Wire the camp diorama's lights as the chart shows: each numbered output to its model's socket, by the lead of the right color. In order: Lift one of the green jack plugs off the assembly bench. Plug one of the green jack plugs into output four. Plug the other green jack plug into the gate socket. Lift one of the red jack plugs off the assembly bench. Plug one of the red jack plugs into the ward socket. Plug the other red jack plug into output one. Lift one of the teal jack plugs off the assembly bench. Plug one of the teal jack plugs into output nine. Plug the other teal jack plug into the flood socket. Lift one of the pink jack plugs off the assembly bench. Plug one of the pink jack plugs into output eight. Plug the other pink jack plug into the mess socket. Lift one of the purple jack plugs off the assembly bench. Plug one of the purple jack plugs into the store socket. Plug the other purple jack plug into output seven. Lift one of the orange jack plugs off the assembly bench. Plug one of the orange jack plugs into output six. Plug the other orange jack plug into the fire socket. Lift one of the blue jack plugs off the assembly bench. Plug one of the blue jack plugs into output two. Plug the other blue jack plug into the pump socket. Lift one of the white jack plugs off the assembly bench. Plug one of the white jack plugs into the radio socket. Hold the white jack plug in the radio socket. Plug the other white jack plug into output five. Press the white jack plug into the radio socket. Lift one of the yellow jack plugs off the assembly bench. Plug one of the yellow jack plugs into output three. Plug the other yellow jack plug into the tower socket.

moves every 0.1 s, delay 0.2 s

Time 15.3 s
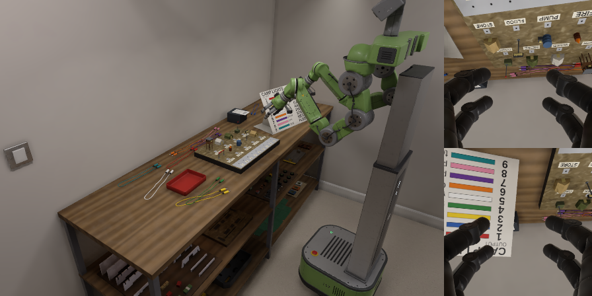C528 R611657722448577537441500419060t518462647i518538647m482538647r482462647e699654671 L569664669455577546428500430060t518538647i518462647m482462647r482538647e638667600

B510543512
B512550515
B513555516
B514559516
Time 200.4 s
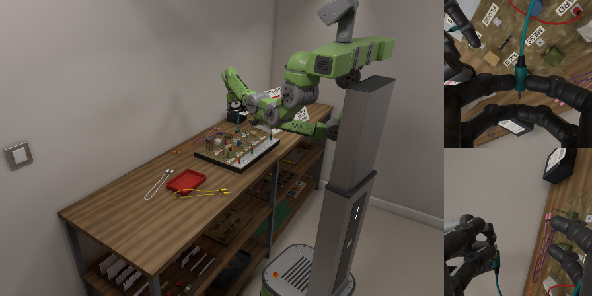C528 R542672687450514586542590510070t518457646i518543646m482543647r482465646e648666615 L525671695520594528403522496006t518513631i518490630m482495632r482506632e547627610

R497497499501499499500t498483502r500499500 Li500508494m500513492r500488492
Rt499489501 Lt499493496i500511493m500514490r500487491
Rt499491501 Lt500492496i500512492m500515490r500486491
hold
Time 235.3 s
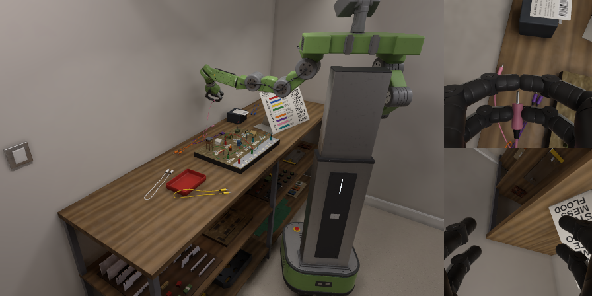C528 R702674752495582557400500491090t519447647i518553646m482553647r482447647e712651645 L491670749519585550591503460000t519507630i518496630m482488628r482511629e548623683

L483461476514505506500
L486453485514503506500m500509496
L488451490513502505500
L490449494513502505500
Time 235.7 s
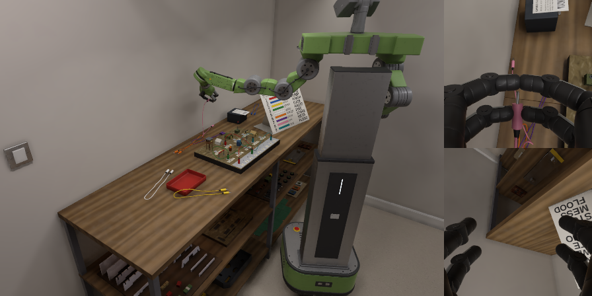C528 R702674752495582557400500491090t519447647i518553646m482553647r482447647e712650645 L481661733516575564586521454000t519507630i518496630m482488628r482511629e546622672

L492449497512502505500
L494449497511502504500
L496449497511502504500
Re500499500 L498449497511502504500e493484494
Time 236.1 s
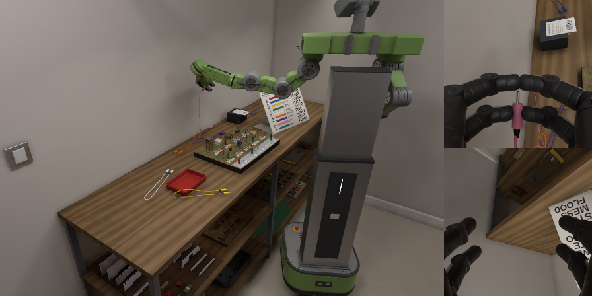C528 R702674752495582557400500491090t519447647i518553646m482553647r482447647e712650645 L476640730513563577582536456000t519507630i518496630m482488629r482511629e543615667

L500449498511502504500
L501449498511502503500
L502449498510502503500
L503449498510502503500
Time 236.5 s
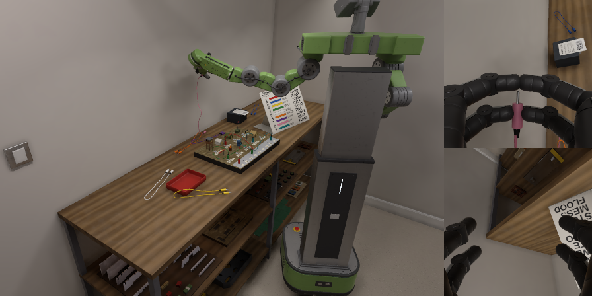C528 R702674752495582557400500491090t519447647i518553646m482553647r482447647e712650645 L475618730512551585579548461000t519507630i518496630m482488629r482512629e541608665

L504449498510502503500
L505449497510502502500
L506449496510502502500
L506449496510502502500
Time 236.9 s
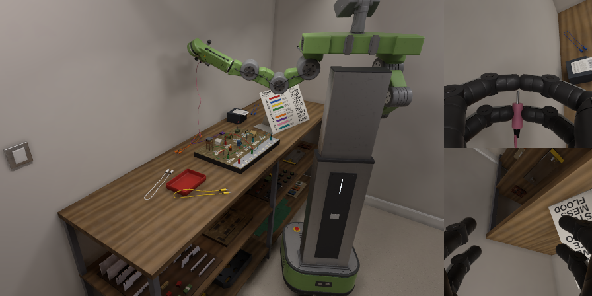C528 R702674752495582557400500491090t519447647i518553646m482553647r482447647e712650645 L475596730513539591575556466000t519507630i518496630m482488629r482512629e539599663

L506448495510502501500e495484496
L507449494510502501500e493487496
L507449493510501501500
Re500504501 L506448493511500500500
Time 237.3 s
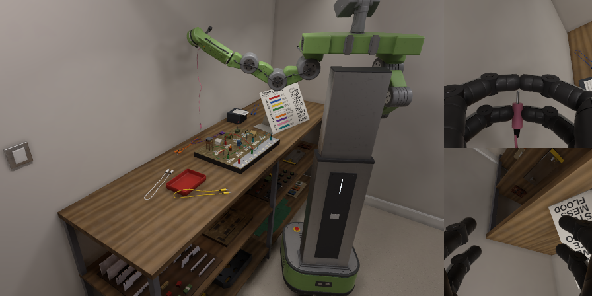C528 R702674752495582557400500491090t519447647i518553646m482553647r482447647e712650645 L477573729515525596573562472000t519507630i518496630m482488629r482512629e538590661

L504449492511500499500
L502449492511499498500
L500450491511498498500
L494453489512495497500e498485494
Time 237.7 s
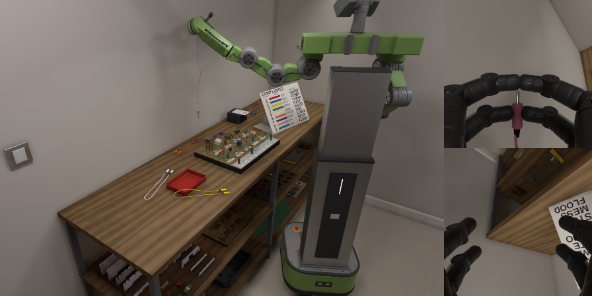C528 R702674752495582557400500491090t519447647i518553646m482553647r482447647e712651645 L479551726516511598573566481000t519507630i518496630m482488629r482512629e537582659

Re500502501 L489457487512494496500e496490494
L492474491508496497500e497496496
L498490496503498499500
hold
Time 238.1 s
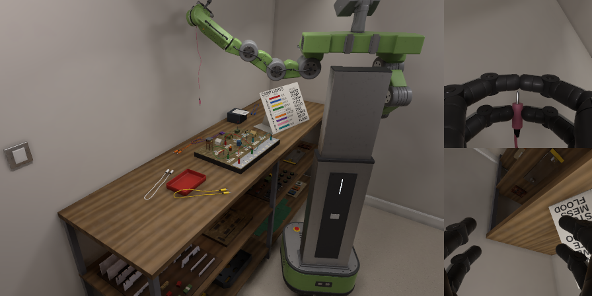C528 R702674752495582557400500491090t519447647i518553646m482553647r482447647e712651645 L476530722511494599576565496000t519507630i518496630m482488629r482511629e536574657

hold
L502500500
hold
L503499499
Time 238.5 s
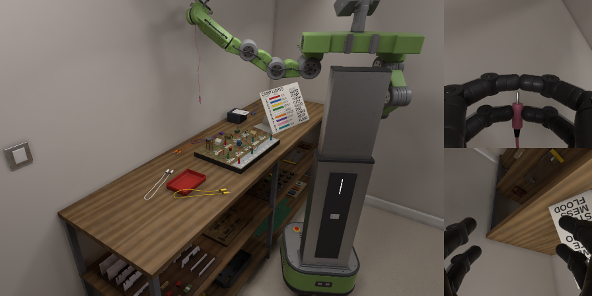C528 R702674752495582557400500491090t519447647i518553646m482553647r482447647e712651645 L475528721509491599577564498000t519507630i518496630m482488629r482511629e536573656

hold
L503500499
hold
hold
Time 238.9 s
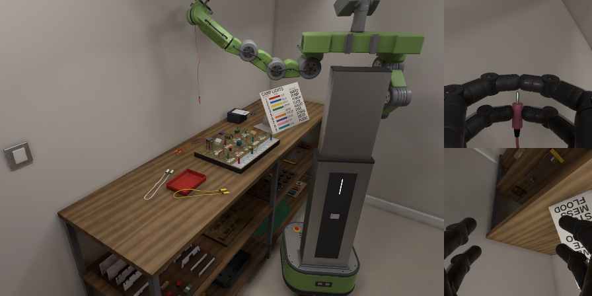C528 R702674752495582557400500491090t519447647i518553646m482553647r482447647e712651645 L475528721509491599577564499000t519507630i518496630m482488629r482511629e536574656

hold
hold
hold
hold
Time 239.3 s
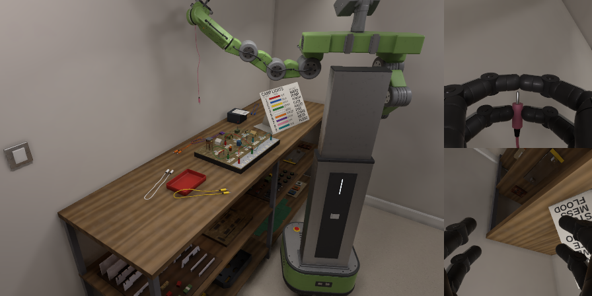C528 R702674752495582557400500491090t519447647i518553646m482553647r482447647e712651645 L476528722509491599577564499000t519507630i518496630m482488629r482511629e536574656

hold
hold
hold
hold
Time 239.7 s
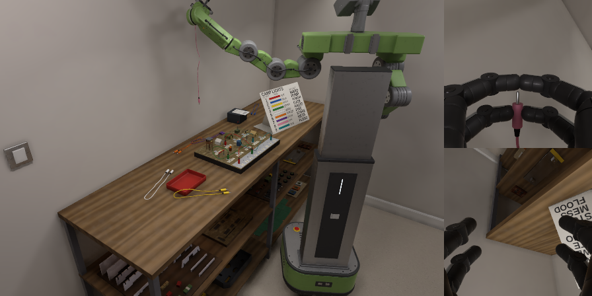C528 R702674752495582557400500491090t519447647i518553646m482553647r482447647e712651645 L476528721509491599577564499000t519507630i518496630m482488629r482511629e536574656

hold
hold
hold
hold
hold
